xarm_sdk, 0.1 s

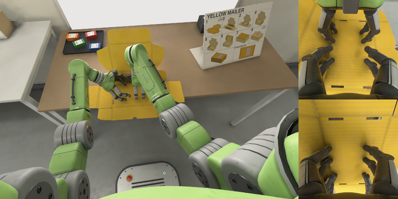R 548 -15 758, 0 1 -100, -100 5 0, 76, tips 18 -48 146, 18 45 147, -18 47 147, -18 -51 147. L 552 57 769, -3 -71 -71, -100 5 0, 78, tips 19 48 146, 18 -46 147, -18 -45 146, -18 52 146. Base. Camera 94 -8 1432, 49 -7 -87, -13 -99 0
right.set_servo_cartesian([547.7, -15.1, 758.0, 179.7, 0.4, -93.1])
right.set_gripper_position(513)
right.move_thumb(18.4, -47.5, 146.4)
right.move_index(18.4, 44.6, 147.1)
right.move_middle(-18.4, 47.5, 146.7)
right.move_ring(-18.4, -51.3, 147.0)
left.set_servo_cartesian([552.3, 56.8, 769.2, -179.7, -45.1, -93.1])
left.set_gripper_position(524)
left.move_thumb(18.7, 47.7, 146.1)
left.move_index(18.4, -46.1, 146.8)
left.move_middle(-18.4, -45.0, 146.3)
left.move_ring(-18.4, 52.4, 146.1)
base.move(0.0, 0.0, 0.0)

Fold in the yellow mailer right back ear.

right.set_servo_cartesian([544.8, -40.5, 768.7, 180.2, 0.0, -93.0])
right.set_gripper_position(507)
right.move_thumb(18.3, -48.0, 146.9)
right.move_index(18.4, 44.2, 147.6)
right.move_middle(-18.4, 47.9, 146.7)
right.move_ring(-18.4, -49.1, 146.9)
left.set_servo_cartesian([549.9, 57.5, 753.6, -180.3, -44.9, -92.9])
left.set_gripper_position(410)
left.move_thumb(18.7, 38.6, 146.2)
left.move_index(18.4, -31.2, 145.3)
left.move_middle(-18.4, -30.5, 145.3)
left.move_ring(-18.4, 34.4, 146.1)
base.move(-0.1, 0.0, 0.0)
